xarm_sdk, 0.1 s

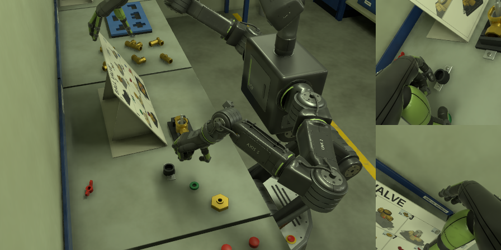R 560 -185 334, 0 0 -100, 100 0 0, 96, tips 15 -12 123, 21 106 124, 4 106 125, -13 107 122, -28 104 102. L 400 197 75, 0 0 -100, -82 57 0, 30, tips 16 -15 108, 16 -77 108, 6 -43 74, -10 -40 66, -21 -39 59. Base. Camera 630 980 928, -20 -73 -66, -96 28 -1
right.set_servo_cartesian([559.5, -184.8, 333.7, -179.9, 0.0, 90.0])
right.set_gripper_position(850)
right.move_thumb(15.0, -12.0, 123.1)
right.move_index(21.1, 105.6, 124.2)
right.move_middle(4.0, 106.2, 125.3)
right.move_ring(-12.5, 106.7, 121.6)
right.move_little(-28.1, 104.4, 102.2)
left.set_servo_cartesian([399.6, 197.2, 75.0, 179.9, 0.1, -124.9])
left.set_gripper_position(265)
left.move_thumb(15.6, -15.4, 107.8)
left.move_index(15.9, -77.5, 108.0)
left.move_middle(6.3, -43.2, 74.2)
left.move_ring(-9.7, -40.4, 65.8)
left.move_little(-21.4, -39.3, 59.2)
base.move(0.0, 0.0, 0.0)

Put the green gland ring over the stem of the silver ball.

right.set_servo_cartesian([559.6, -184.5, 333.7, -180.0, 0.0, 90.0])
right.move_thumb(14.9, -11.9, 123.1)
left.set_servo_cartesian([404.7, 240.7, 56.9, 179.9, 0.0, -125.4])
left.set_gripper_position(242)
left.move_thumb(16.0, -18.3, 107.2)
left.move_index(16.0, -75.7, 108.0)
left.move_middle(6.3, -44.2, 74.5)
left.move_ring(-10.7, -40.4, 66.0)
left.move_little(-21.2, -39.3, 59.3)
